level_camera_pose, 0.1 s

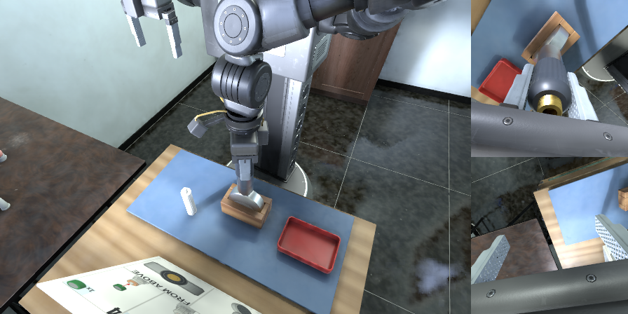R -194 268 599, 0 100 0, 83 0 -55, 110. L 2 427 355, 0 100 -1, -1 1 100, 40. Camera 623, -3 74 67, 100 4 0
R451567400500600500583500445110 L500607339500600499499501600040

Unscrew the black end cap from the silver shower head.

L500607339500600500452500588001
